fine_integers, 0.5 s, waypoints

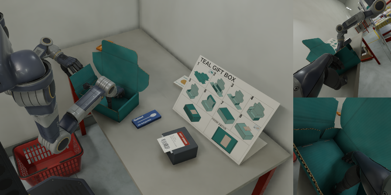R 466 18 815, 2 1 -100, 76 65 2, 91, tips 14 -8 124, 21 98 125, 4 98 124, -13 100 122, -28 100 105. L 382 245 876, 14 -45 -88, -27 84 -47, 26, tips 16 -29 122, 21 -67 124, 4 -73 124, -12 -80 122, -28 -82 110. Base. Camera -60 -914 1774, 47 59 -66, 78 -62 0
46586,1807,81513,13044,28450,219,9122,1440,-801,12414,2120,9825,12500,377,9818,12392,-1268,9985,12154,-2776,9969,10484,38246,24491,87630,-4663,29400,-7353,2570,1581,-2938,12217,2061,-6694,12369,380,-7321,12423,-1237,-7998,12164,-2762,-8188,10959,0,0,0

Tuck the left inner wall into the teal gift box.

46279,1466,80112,13039,28584,-25,8752,1460,-421,12507,2115,9830,12497,375,9807,12528,-1282,9925,12133,-2782,9927,10516,38979,23677,88630,-4520,29377,-7459,5153,1515,-1434,12425,2061,-7935,12500,376,-8295,12580,-1243,-8032,12165,-2761,-8194,10957,9,0,-2
